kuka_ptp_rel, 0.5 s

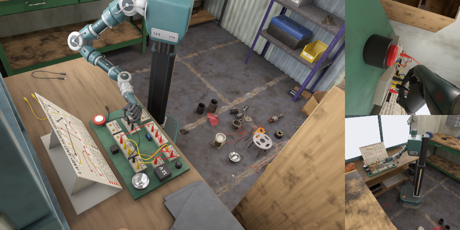R joints 18 49 -67 120 -46 -36 17, 471 -48 856, 92 -13 -38, 19 97 13, 0, tips 18 35 106, 19 56 108, 7 45 63, -10 43 56, -22 42 51. Torso joints 720. Base. Camera 1211 182 1791, -67 -3 -74, -19 97 14

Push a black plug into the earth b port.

PTP_REL {A1 0.08, A2 0.04, A3 0.14, A4 -0.28, A5 0.01, A6 0.30, A7 0.18}
GRIP(0.0)
